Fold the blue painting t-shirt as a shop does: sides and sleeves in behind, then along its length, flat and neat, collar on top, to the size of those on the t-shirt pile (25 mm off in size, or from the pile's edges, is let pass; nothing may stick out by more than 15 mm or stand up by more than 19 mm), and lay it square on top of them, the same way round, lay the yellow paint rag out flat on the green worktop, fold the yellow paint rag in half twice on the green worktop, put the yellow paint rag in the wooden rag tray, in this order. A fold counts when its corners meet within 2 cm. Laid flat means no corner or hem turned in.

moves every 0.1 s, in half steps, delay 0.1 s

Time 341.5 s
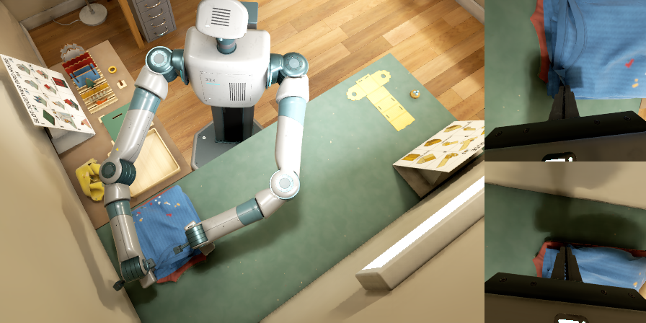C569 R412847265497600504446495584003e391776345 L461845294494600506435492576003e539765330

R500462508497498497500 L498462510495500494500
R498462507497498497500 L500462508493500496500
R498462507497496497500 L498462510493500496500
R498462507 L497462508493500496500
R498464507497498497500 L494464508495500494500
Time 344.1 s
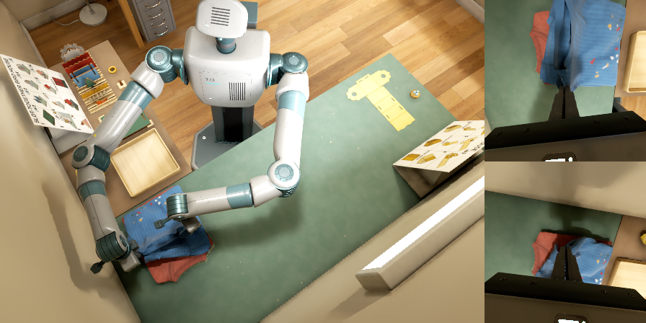C569 R404814278499600500444500583003e369763355 L453813308500600500436500577003e535743331

R468428554e449438534 L468432554
R467436558e451444535 L468438557e477478508
R467436558e451442538 L465438557e466462513
R465438560e453446541 L463440560
R467438561e455444545 L461440561
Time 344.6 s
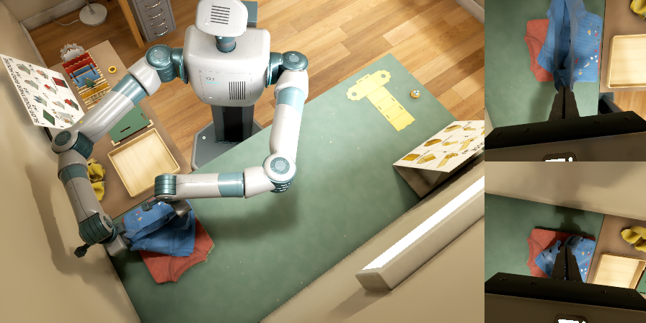C569 R397800289499600500443499583003e357750364 L445799319500600500436500577003e529733333

R465440562 L462444562
R468446560e462462544 L464452558
R470452556501498499500e466464540 L467456555
R473460550e470462539 L470462550
R476466544 L476468547
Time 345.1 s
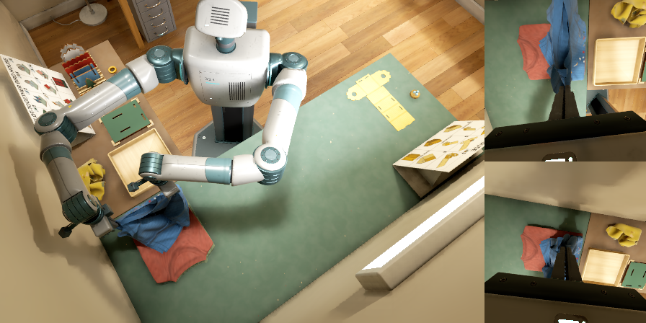C569 R389788301499600500443500582003e348740374 L437788332500600500436500577003e521726336

R479472539501498501500 L479474542
R482474533 L482476536
R486478526 L485480531
R489482521 L489484524
R492486515 L492488518
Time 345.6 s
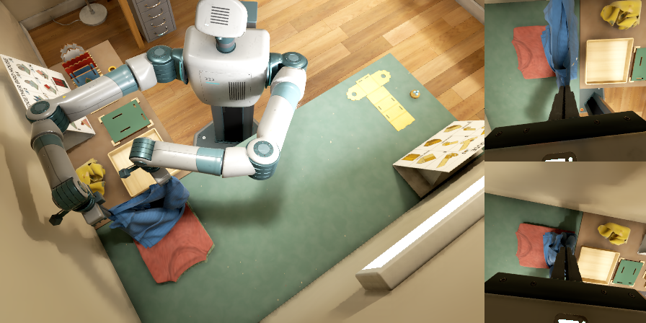C569 R384783309499600501442499582003e344738379 L432783340500600500436500577003e516723338

R497490511500498500500 L497490514
hold
hold
hold
hold
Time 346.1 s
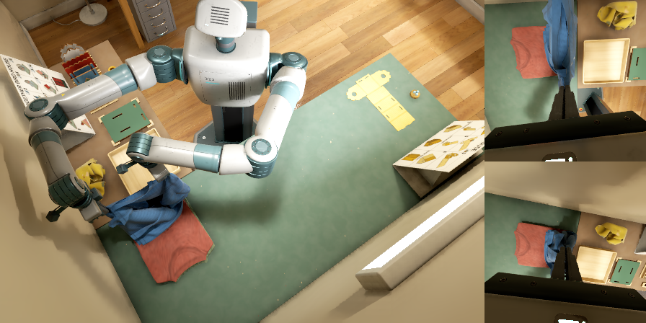C569 R383782310499600501442499581003e343738380 L431782341500600500436500577003e516722339

hold
hold
hold
hold
hold
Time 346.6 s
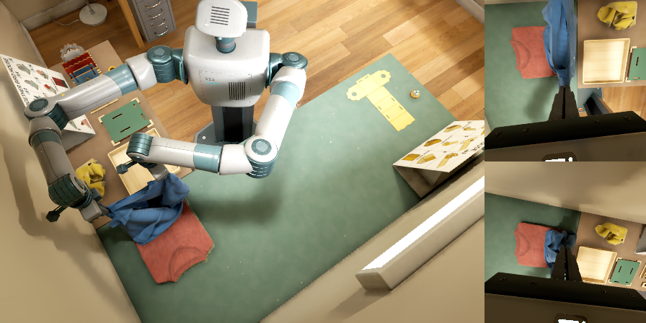C569 R383782310499600501442499581003e343738380 L431782341500600500436500577003e516722339

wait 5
R503496503
R503490503e501494499 L503492503e494498500
R503480503e501484499 L503482503e494488500
R503468503e501472499 L503470503e494476500
R503456503e503460497 L503458503e496464501
R503444503e504454496 L503446503e496456501
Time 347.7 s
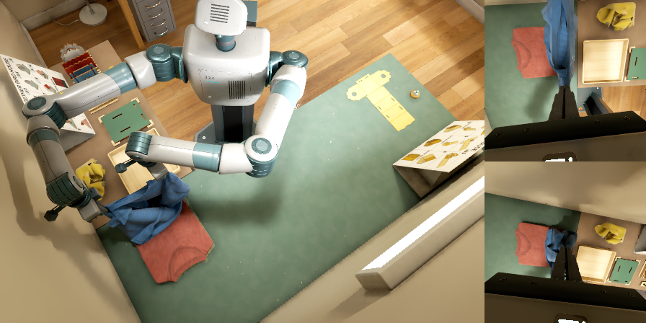C569 R383778310499600501442499581003e343733380 L431778341500600500436500577003e516719339

R503436503e504450496 L503438503e494448503
R504438502e503450494 L503440503e496450501
R501444501e502450496 L503444503e494450500
R501444501e502448496 L503444503e494450500
R501444501e503446497 L501444501e496448501
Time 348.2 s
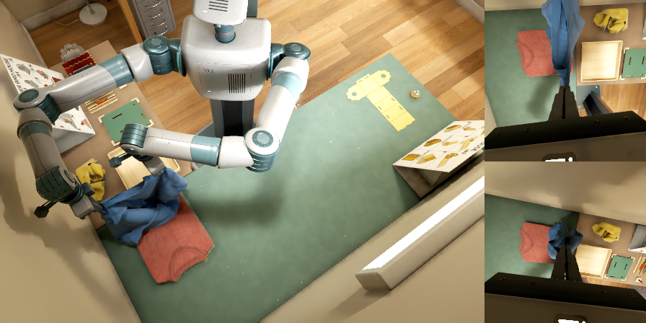C569 R383766310499600501442499581003e343722380 L431765341500600500436500577003e516707339

R503444503e503450497 L503446503e496452501
R504448504e503454497 L503450503e496456501
R504450504e502456496 L503452503e497458500
R504448502e502452496 L504448502e497454500
R503448503e502452496 L503448503e496452498
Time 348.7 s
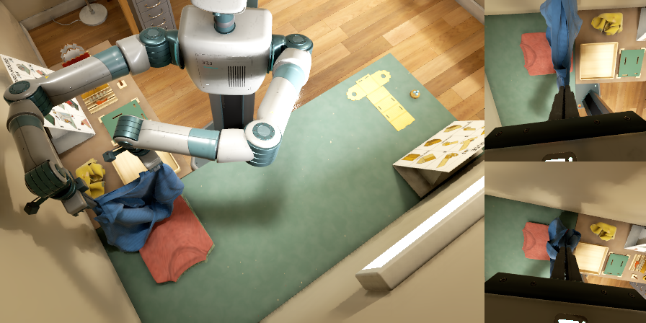C569 R383755310499600501442499581003e343711380 L431755341500600500436500577003e516696339

R503444503e502448496 L503444503e496450501
R503446503e503450497 L503446503e494452500
R503446503e503450497 L503446503e496452501
R503446503e502452496 L503448503e496454501
R503448503e502454496 L503450503e497456500
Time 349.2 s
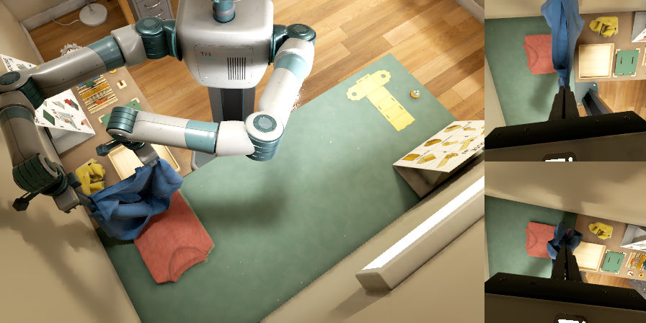C569 R383744310499600501442499581003e343700380 L431743341500600500436500577003e516685339

R504446502e502452496 L503448503e496454498
R503444503e502448496 L503446503e497450500
R503444503e503446497 L504444502e496448501
R503448503e503452497 L504450504e496454501
R503458503e500460497 L504460504e496462498
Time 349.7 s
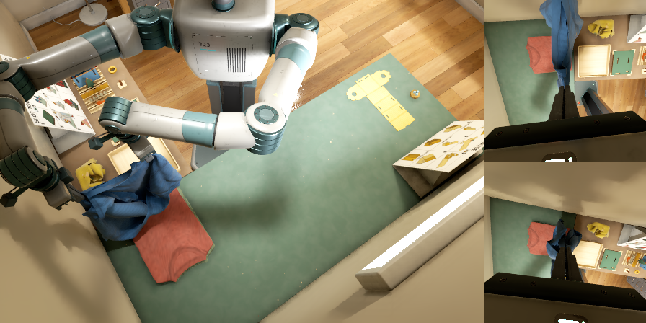C569 R383733310499600501442499581003e343689380 L431733341500600500436500577003e516674339

R503470503e500470497 L503472503e496474498
hold
hold
hold
hold
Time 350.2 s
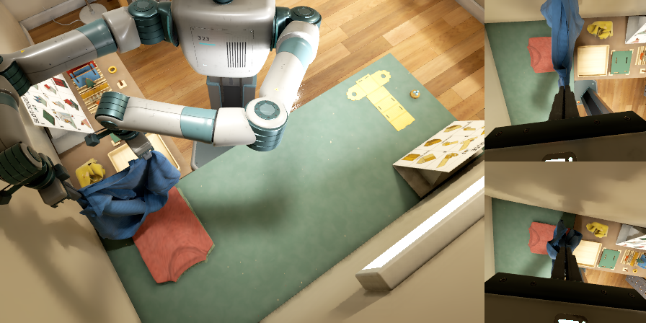C569 R383730310499600501442499581003e343685381 L431730341500600500436500577003e516670339

hold
hold
hold
hold
hold
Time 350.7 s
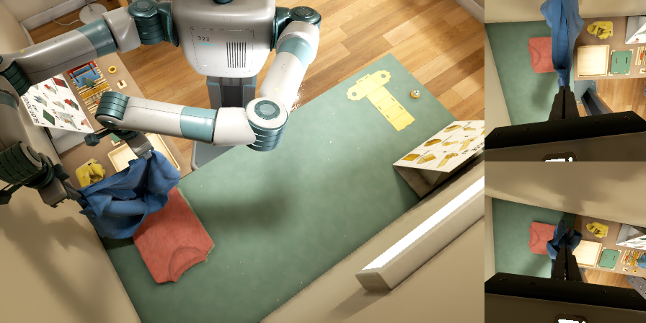C569 R383730310499600501442499581003e343685381 L431729341500600500436500577003e516670339

hold
hold
hold
hold
hold
